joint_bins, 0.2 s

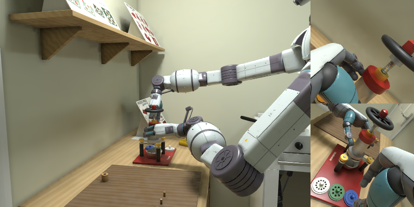R joints 91 38 -78 50 117 -80 -87, 836 -313 168, 0 0 -100, -5 100 0, 15, tips 22 33 153, 23 83 155, 9 54 93. L joints 53 19 -65 99 -27 -64 150, 769 -125 150, 67 -66 -34, -70 -71 0, 68, tips 21 -14 153, 33 -102 155, 9 -102 154. Torso joints 524. Base. Camera 282 1089 457, 37 -92 -12, -93 -37 -1

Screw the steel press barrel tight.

128 128 128 128 128 128 128 32 128 128 128 128 128 128 128 128 128 124 114 131 122 114 99 133 146 128 128 128 128 128 128 128 128 128 128 128 128 128
